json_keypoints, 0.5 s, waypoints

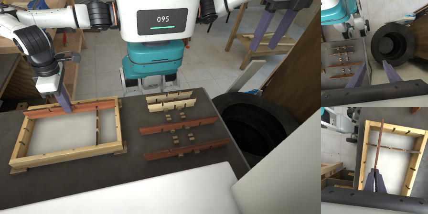R 342 -399 84, 0 0 -100, 100 -3 0, 5. L 403 271 298, 1 0 -100, -1 100 0, 63. Base. Camera 823 -205 576, -63 21 -75, 26 96 5
{"right": {"points": [342.1, -399.1, 204.1, 329.5, -398.7, 84.1, 354.8, -399.4, 84.1]}, "left": {"points": [402.7, 271.7, 418.4, 403.1, 312.7, 298.3, 403.6, 229.8, 298.6]}, "base": [0.0, 0.0, 0.000]}

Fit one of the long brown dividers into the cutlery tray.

{"right": {"points": [342.3, -398.7, 192.1, 332.0, -398.7, 72.1, 352.3, -399.5, 72.1]}, "left": {"points": [403.9, 270.8, 418.4, 403.5, 312.1, 298.3, 404.3, 229.2, 298.4]}, "base": [-0.1, 0.0, 0.000]}
